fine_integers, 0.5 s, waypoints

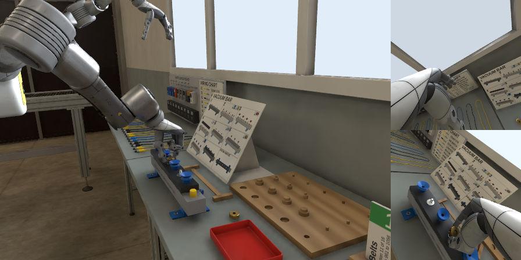R 498 -416 96, -1 0 -100, 98 20 -1, 12, tips 15 30 134, 17 69 135, 7 48 75, -11 44 67. L 674 -30 506, 0 0 -100, -100 0 0, 104, tips 9 10 133, 25 -112 135, 6 -113 135, -11 -113 131. Camera 85 -1242 415, 51 82 -24, 84 -54 -5
49782,-41551,9560,-19844,-24267,56,1207,1520,2991,13378,1717,6861,13548,715,4775,7541,-1051,4357,6679,67367,-2978,50576,22211,-22213,-47,10370,877,991,13309,2492,-11246,13485,649,-11256,13531,-1138,-11317,13131

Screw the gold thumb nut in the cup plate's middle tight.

49709,-41605,9548,-28403,-13346,46,0,1607,3920,13185,1807,5583,13151,725,4785,6956,-1051,4484,6086,67389,-2964,50567,22212,-22217,-43,10370,877,991,13309,2492,-11246,13485,649,-11256,13531,-1138,-11317,13131
